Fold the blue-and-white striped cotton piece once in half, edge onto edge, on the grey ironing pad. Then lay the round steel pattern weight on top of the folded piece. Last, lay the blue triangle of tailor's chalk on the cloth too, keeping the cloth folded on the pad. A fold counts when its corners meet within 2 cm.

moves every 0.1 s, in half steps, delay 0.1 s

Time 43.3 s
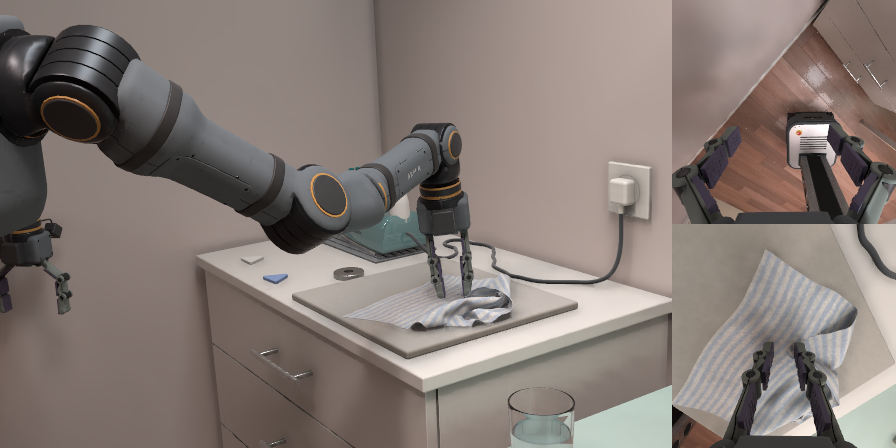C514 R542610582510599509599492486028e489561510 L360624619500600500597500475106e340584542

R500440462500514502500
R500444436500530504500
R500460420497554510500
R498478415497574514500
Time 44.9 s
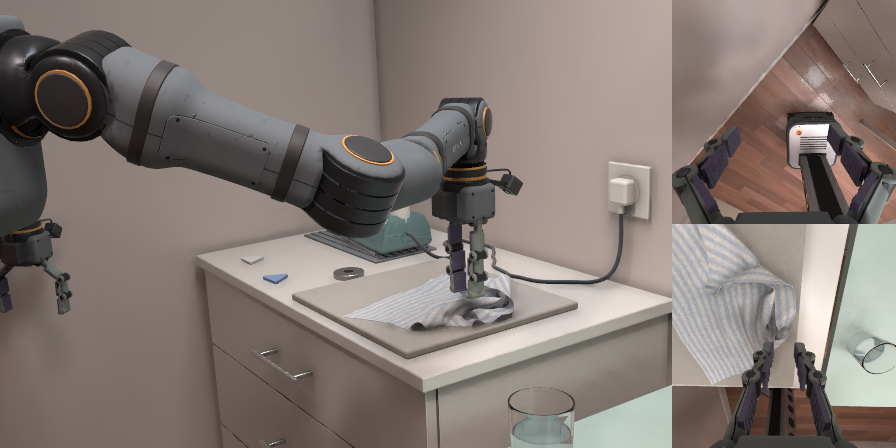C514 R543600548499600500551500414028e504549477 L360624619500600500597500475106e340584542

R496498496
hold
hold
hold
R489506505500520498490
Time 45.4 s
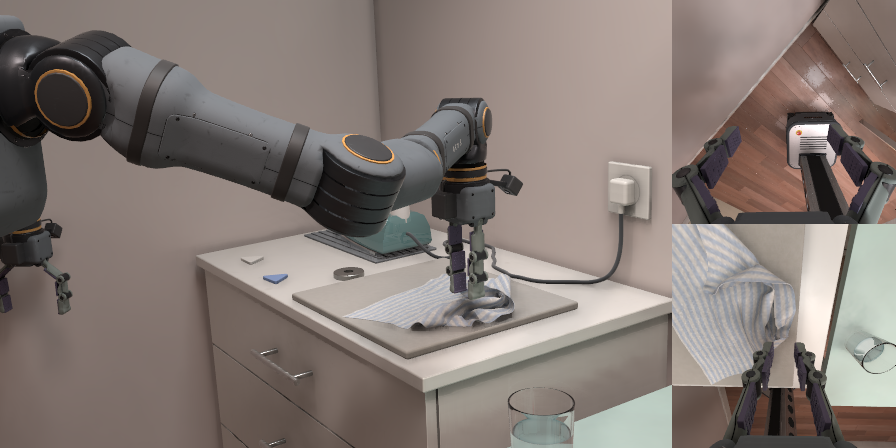C514 R543600548499600500551500414028e504548476 L360624619500600500597500475106e340584542

R483516512500540498500
R478524518500552498500
R480526518500552500500
R485532513500536500500
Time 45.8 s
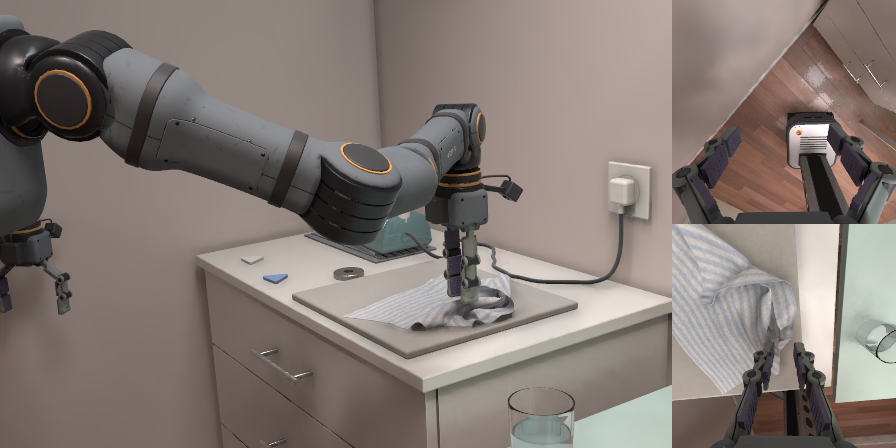C514 R541603550500600500530500405018e502553479 L360624619500600500597500475106e340584542

R489538507500520500500
R494536503
R496528500
R498514498
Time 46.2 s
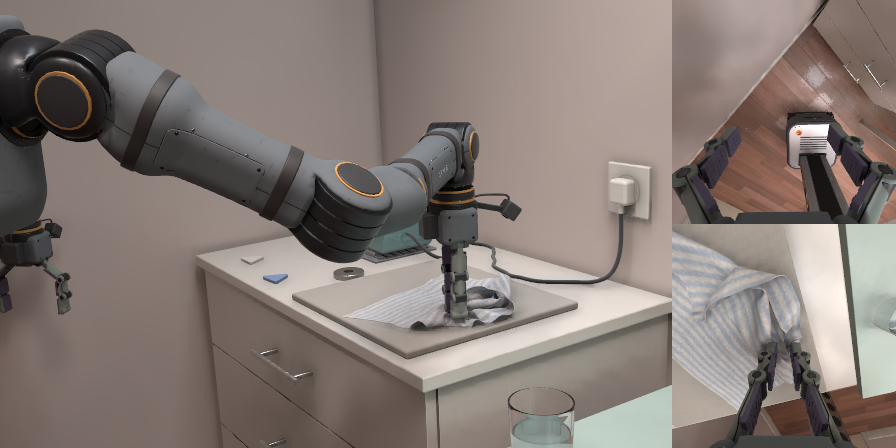C514 R539610552500600500517500401018e499557481 L360624619500600500597500475106e340584542

hold
hold
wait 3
R498498500
R498498502
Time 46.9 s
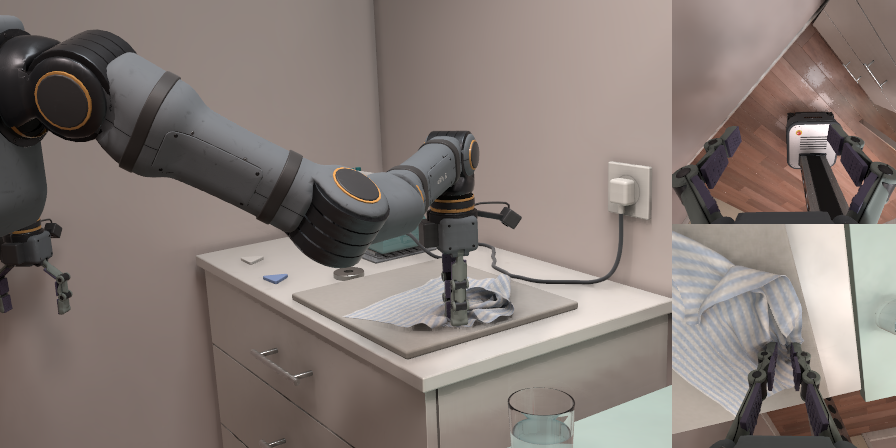C514 R539612552500600500517500402018e499558481 L360624619500600500597500475106e340584542

hold
hold
hold
hold
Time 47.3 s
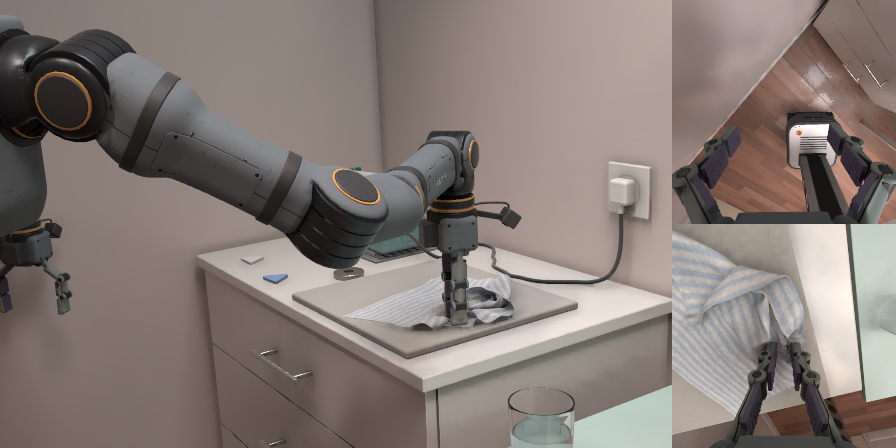C514 R539612552500600500517500402018e499558482 L360624619500600500597500475106e340584542

R496500498
hold
hold
R498500498
hold
hold
R498500498500500500538
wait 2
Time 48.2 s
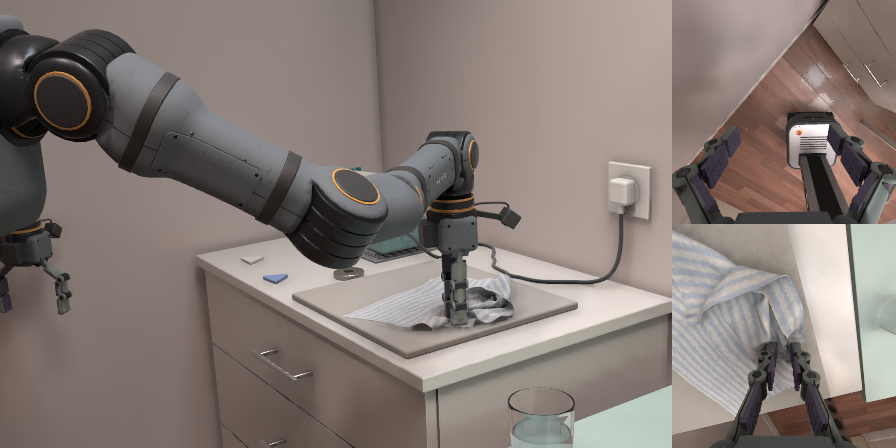C514 R539612552500600500517500402018e499558482 L360624619500600500597500475106e340584542

hold
hold
hold
hold
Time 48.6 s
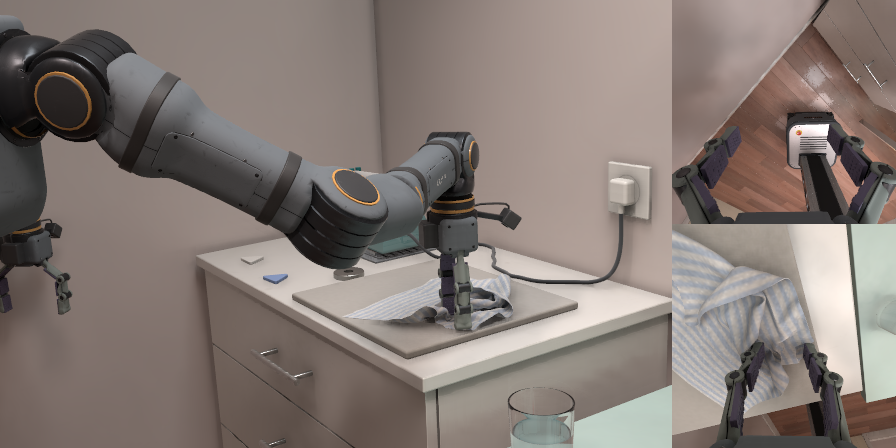C514 R539612552500600500517500402056e499558482 L360624619500600500597500475106e340584542

hold
hold
hold
R498498498
hold
hold
R496498498
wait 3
R499484492
R500468484
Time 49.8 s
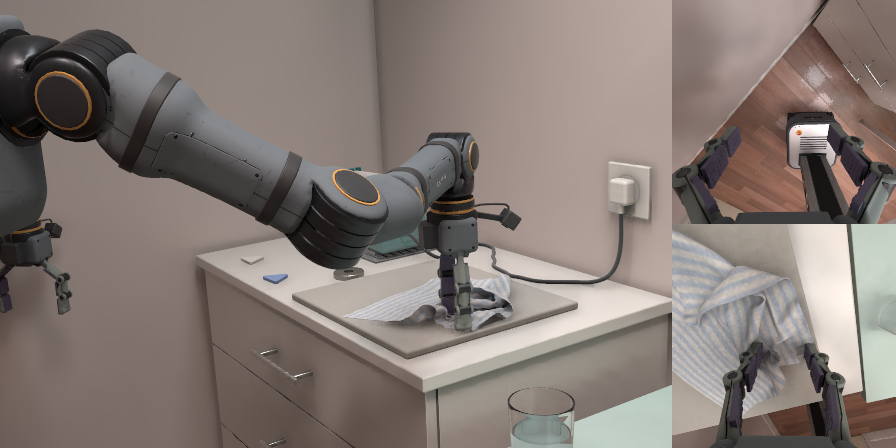C514 R539612552500600500517500402056e499558481 L360624619500600500597500475106e340584542

R502456478
R500458478
R500470484
R497484492500500500500
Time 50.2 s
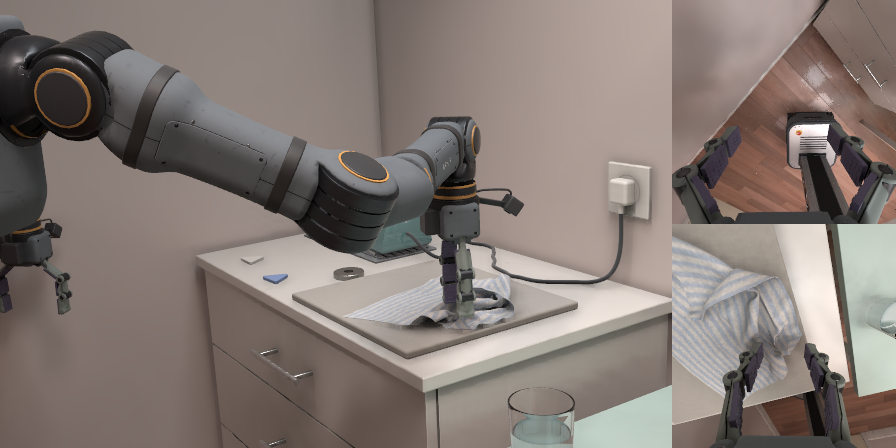C514 R540605549500600500517500402056e503551476 L360624619500600500597500475106e340584542

hold
hold
hold
R500500496500522500463
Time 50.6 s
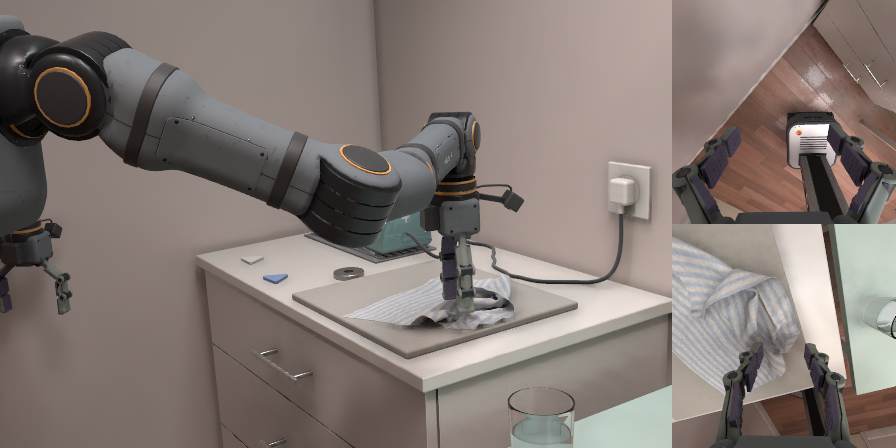C514 R540605549500600500518500402056e503551476 L360624619500600500597500475106e340584542

R505502494500544500500
R505504494500560500500
R504506496500564500500
R502506496500564500500
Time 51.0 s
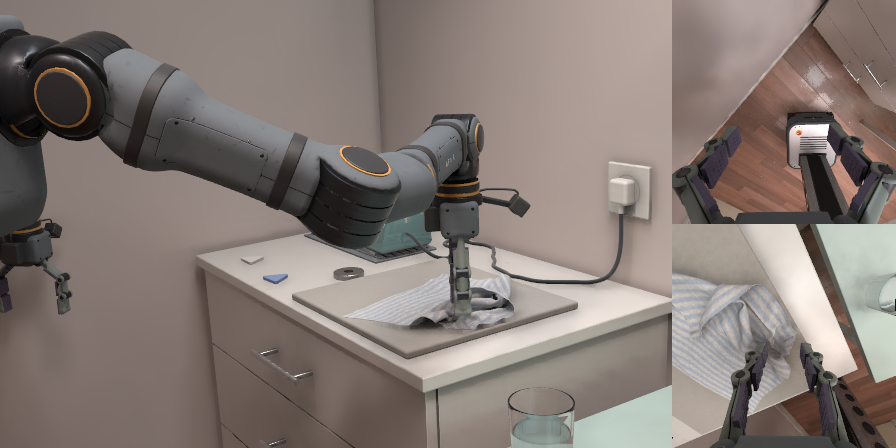C514 R541606548500600500486500401031e503552477 L360624619500600500597500475106e340584542

R502508496500562500500
R502512496502552498500
R500520496502538498500
R500522496500522500500
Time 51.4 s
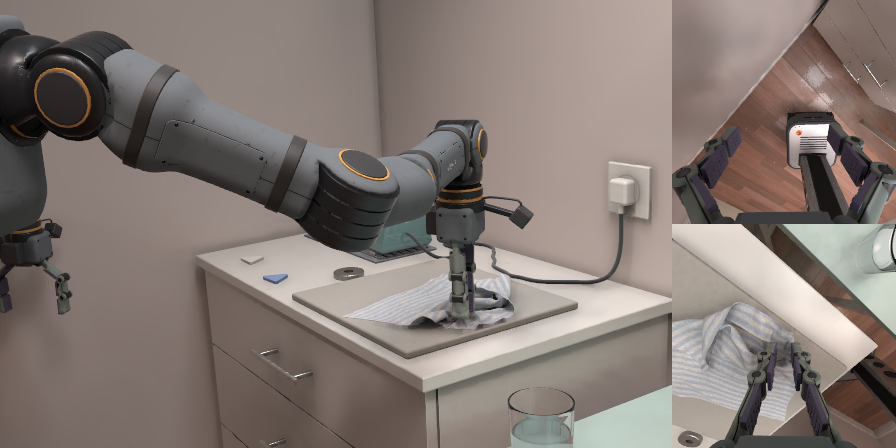C514 R542608548500600500457500410019e502552477 L360624619500600500597500475106e340584542

R498522496500510500500
R498512498
hold
hold
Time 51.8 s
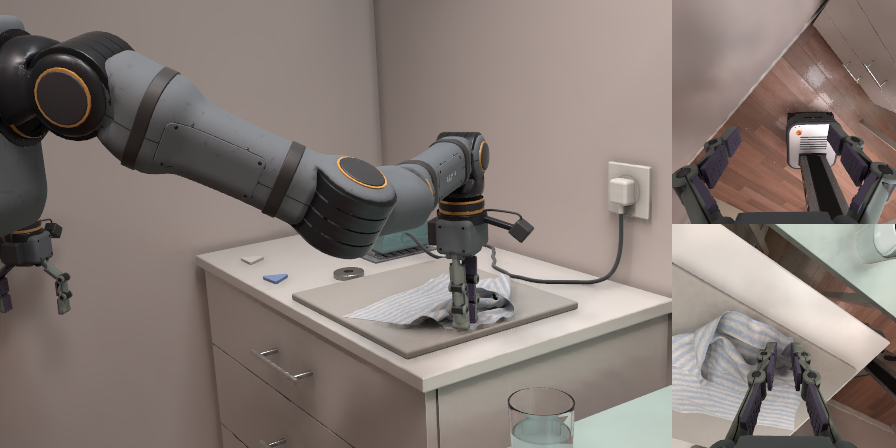C514 R542612548500600500450500413019e501554477 L360624619500600500597500475106e340584542

R496498498
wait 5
R498500498
hold
hold
R498500498500500500482
hold
hold
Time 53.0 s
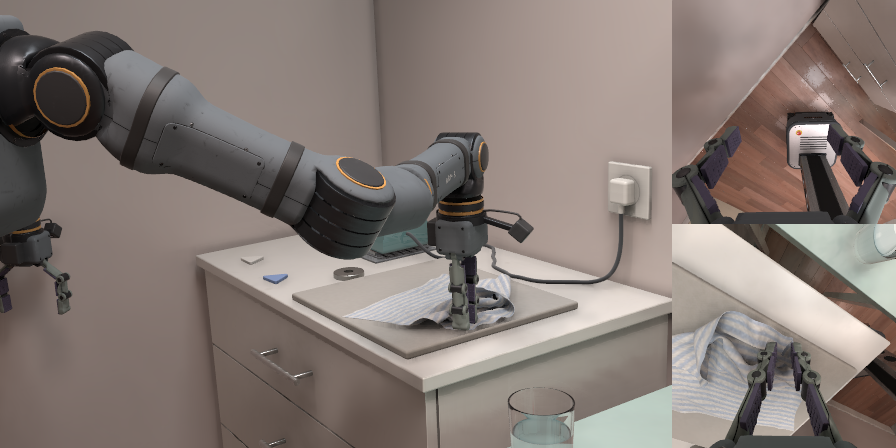C514 R542612548500600500451500413018e501554477 L360624619500600500597500475106e340584542

hold
hold
hold
R496498498
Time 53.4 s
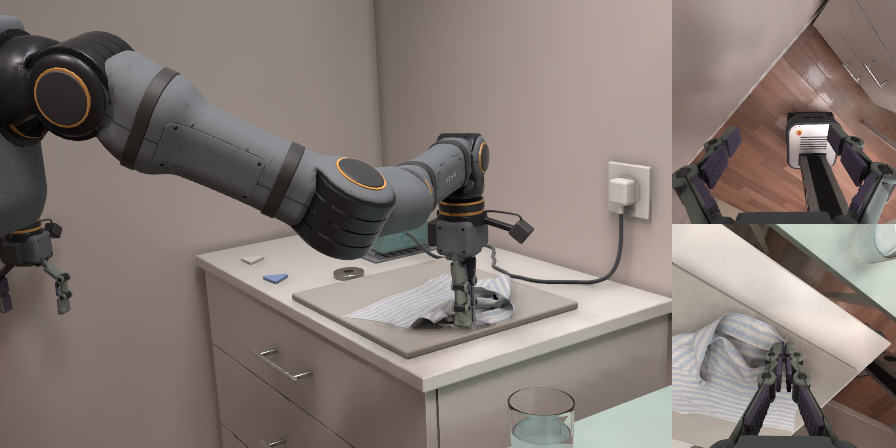C514 R542612548500600500451500413002e501555477 L360624619500600500597500475106e340584542

hold
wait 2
R496484498500496500500
R494470497500492500500
R492452499500488500500
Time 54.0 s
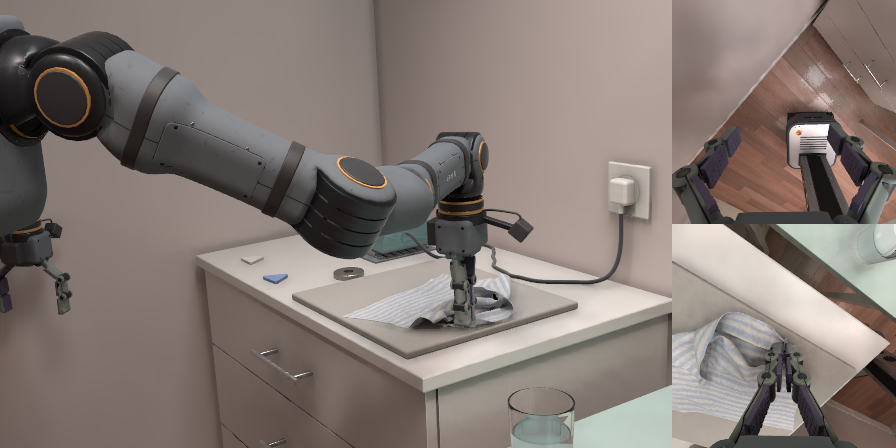C514 R542611548500600500452500413002e501554477 L360624619500600500597500475106e340584542

R488442501500484500500
R485440505500474500500
R481442504500462500500
R479442506500452500500
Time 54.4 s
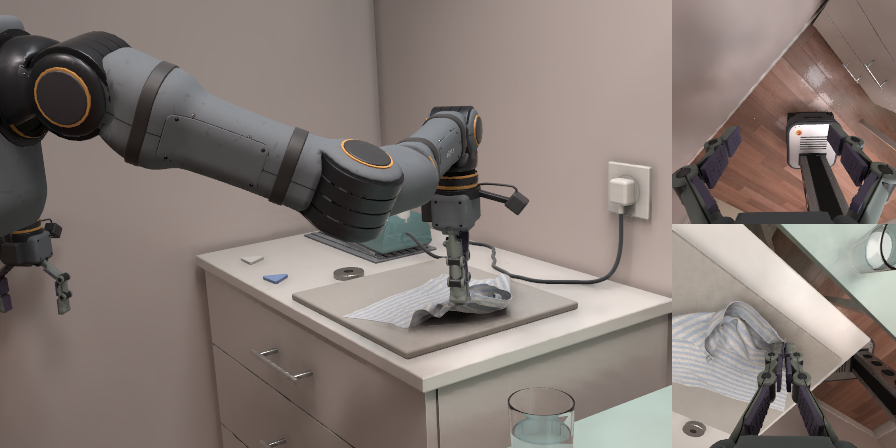C514 R540602549500600500463500407002e503550476 L360624619500600500597500475106e340584542

R477442508500448500500
R477444510500452500500
R479450508500460502500
R483466504500474502500
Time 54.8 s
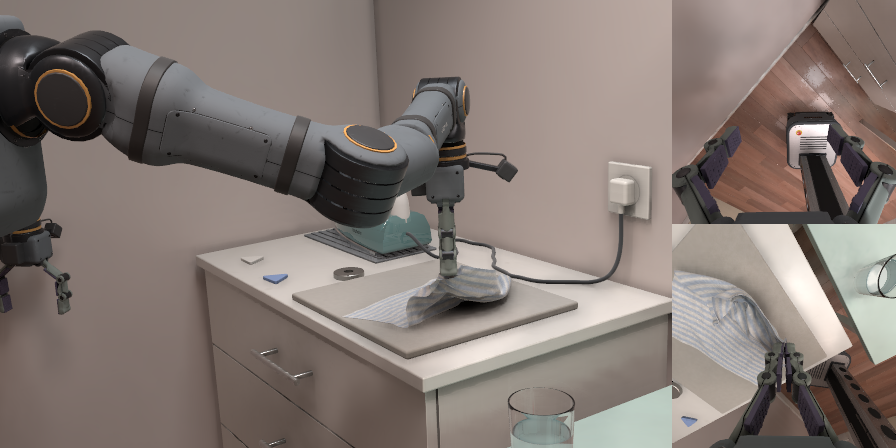C514 R536591551500600500495500400002e505545476 L360624619500600500597500475106e340584542

hold
R496496498500496500500
hold
hold
R496496498
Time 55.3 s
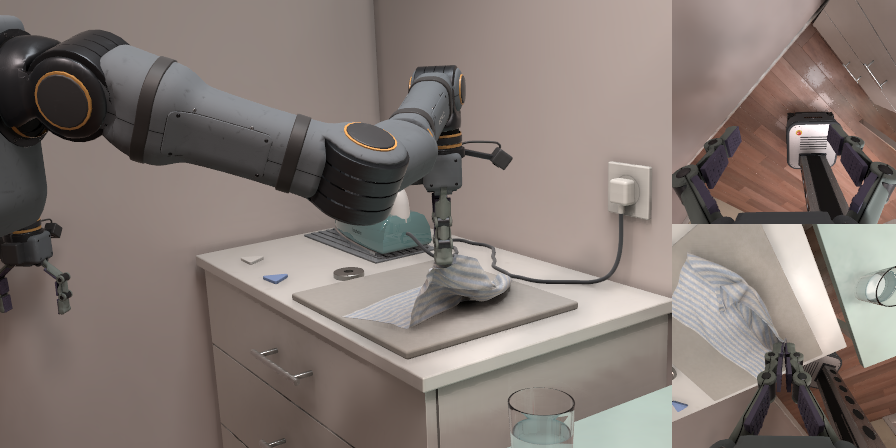C514 R535589551500600500501500400002e505545477 L360624619500600500597500475106e340584542

hold
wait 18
R481496506500476500500
R466496517500452498500
R451498527500432498500
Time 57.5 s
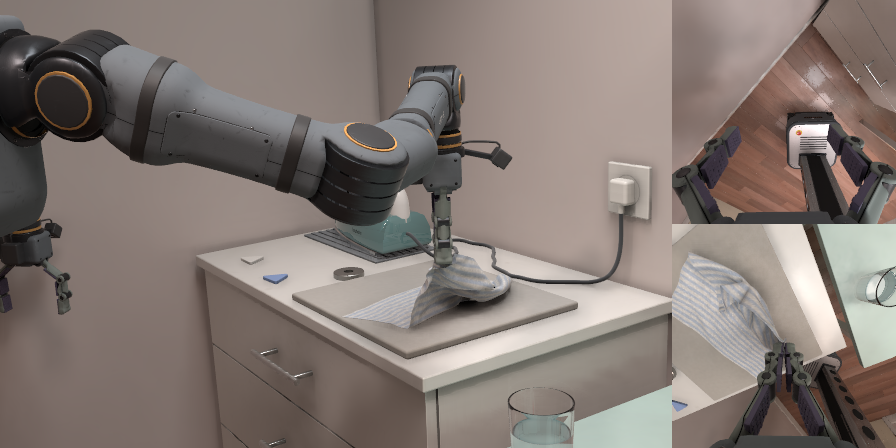C514 R535589552500600500504500400002e505546477 L360624619500600500597500475106e340584542

R447502531500424500500
R447510529500420500500
R449518525500420500500
R452528521500420500500
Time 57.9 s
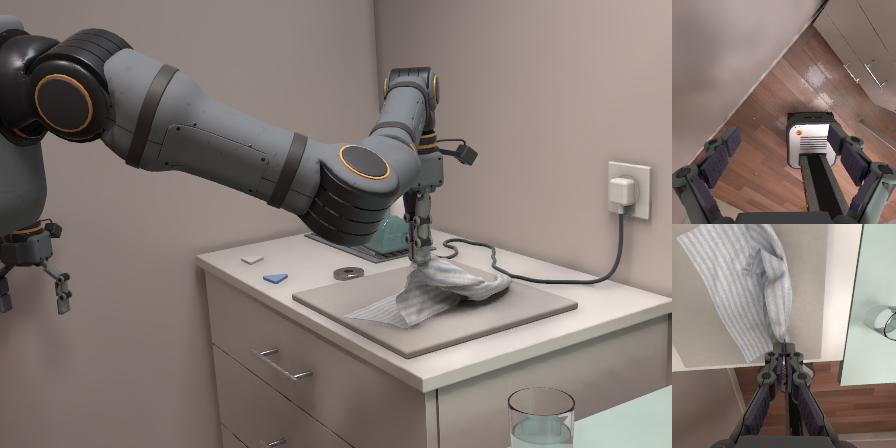C514 R525590558500600500553500415002e501555483 L360624619500600500597500475106e340584542

R454536517500420500500
R456544516500424500500
R460552514502432500500
R469562509502444500500
